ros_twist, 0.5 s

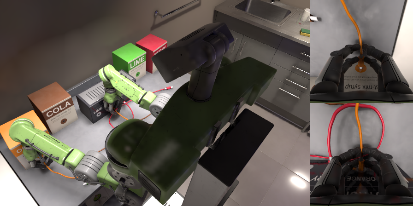R 543 -83 57, -6 0 -100, -3 100 0, 2, tips 19 -8 147, 18 10 147, -18 13 146, -18 -14 146. L 525 354 59, 0 -1 -100, 8 100 -1, 2, tips 19 8 147, 18 -10 147, -18 -13 145, -18 13 146. Base. Camera -165 403 1025, 44 -52 -73, -73 -68 4

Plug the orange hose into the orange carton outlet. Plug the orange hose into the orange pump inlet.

right_twist: {linear: {x: -0.008, y: 0.000, z: -0.001}, angular: {x: 0.00, y: 0.01, z: 0.00}}
right_gripper: {position: 0.031}
right_thumb: {thumb_x: 0.000, thumb_y: -0.070, thumb_z: 0.023}
right_index: {index_x: 0.000, index_y: 0.084, index_z: 0.035}
right_middle: {middle_x: 0.000, middle_y: 0.077, middle_z: 0.031}
right_ring: {ring_x: 0.000, ring_y: -0.073, ring_z: 0.031}
left_twist: {linear: {x: 0.002, y: 0.000, z: -0.001}, angular: {x: 0.00, y: 0.00, z: 0.00}}
left_gripper: {position: 0.000}
left_thumb: {thumb_x: 0.000, thumb_y: 0.000, thumb_z: 0.000}
left_index: {index_x: 0.000, index_y: 0.000, index_z: 0.000}
left_middle: {middle_x: 0.000, middle_y: 0.000, middle_z: 0.000}
left_ring: {ring_x: 0.000, ring_y: 0.000, ring_z: 0.000}
cmd_vel: {linear: {x: 0.001, y: 0.000}, angular: {z: 0.001}}
